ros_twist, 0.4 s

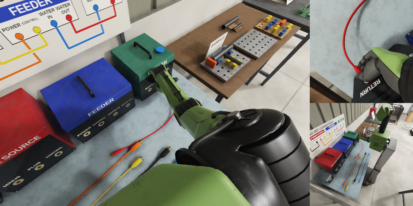R 560 -433 72, 36 -76 -54, -15 52 -84, 12, tips 16 32 124, 24 60 126, 6 59 124, -10 43 55. Base. Head -33 58. Camera 107 -38 800, 44 -29 -85, -55 -84 0

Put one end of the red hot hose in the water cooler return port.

twist: {linear: {x: 0.002, y: -0.001, z: -0.001}, angular: {x: 0.01, y: 0.01, z: 0.01}}
gripper: {position: 0.000}
thumb: {thumb_x: 0.004, thumb_y: 0.019, thumb_z: -0.015}
index: {index_x: -0.002, index_y: -0.014, index_z: -0.009}
middle: {middle_x: -0.001, middle_y: -0.012, middle_z: -0.007}
ring: {ring_x: 0.000, ring_y: 0.000, ring_z: 0.000}
cmd_vel: {linear: {x: 0.000, y: 0.000}, angular: {z: 0.000}}
head: {pan: 0.00, tilt: 0.00}
